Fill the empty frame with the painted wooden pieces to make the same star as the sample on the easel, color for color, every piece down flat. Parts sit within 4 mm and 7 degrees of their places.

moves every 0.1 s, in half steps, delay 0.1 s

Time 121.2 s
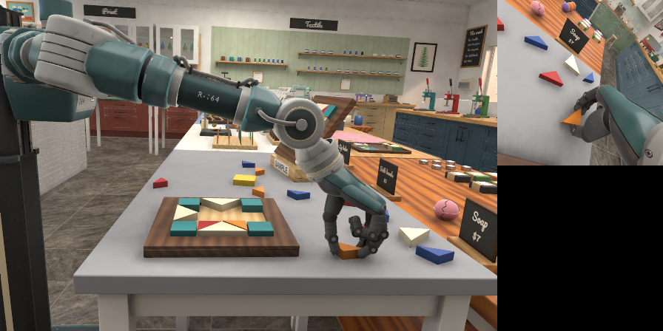C512 R544561379499600500600501501026t515523625i525566626m507563626r490540566l479539559e440494379

Rt501508498i499494498m499498498r500500498l500500498
Rt501512497i499494498m500498498r500500497l501500497
R495484504t501512497i499493498m500496498
R494458505t501510498m500496499r500500497l501501497
R477440508501488498500r500500497
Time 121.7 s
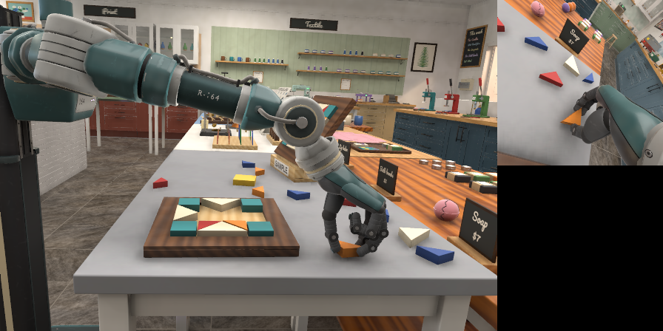C512 R544556379500600500600500502023t515526624i525565626m506563625r490540562l479540556e439492378

R445442516501468498500l500500498
R412458524500448500500r500500497l500500498e431492452
R390474528500432500500e423500449
R379488533500424500500i498493498r500501497l500501498e423508453
R375498532502422501500e426512463
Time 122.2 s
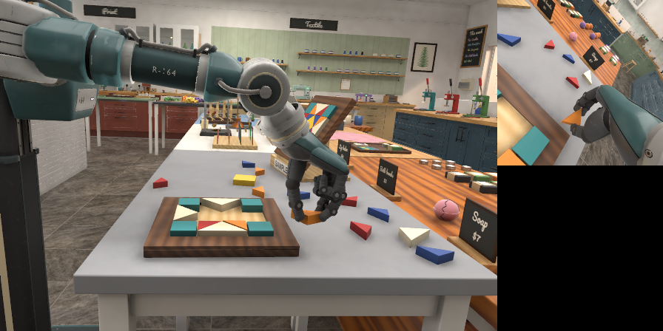C512 R522549385501600499589500546023t515526624i525565626m506563625r490540559l479540553e421490366

R374500534502422501500e435508471
R376500535502422501500r499501499l500501498
R377498536502422501500
R378498535500422503500
R395502529500434503500r500501499
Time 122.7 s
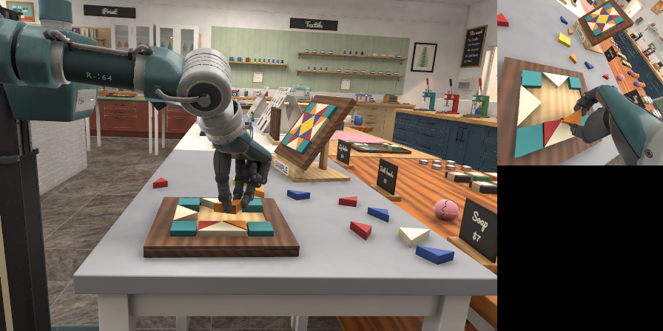C512 R491549394501600499539500592023t515526624i524565626m506563625r490542557l478542551e404492360

R425510521502452504500
R458512512503472502500
R484506506502488501500
hold
hold
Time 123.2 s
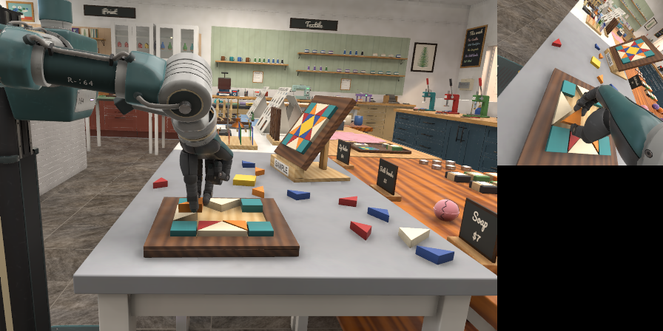C512 R481550396500600500517500599023t515526624i524565626m506563625r490542556l478542551e401492360

R498508503499496502500
R498516503500494500500
R498520503500494500500
R496516502
R492510501
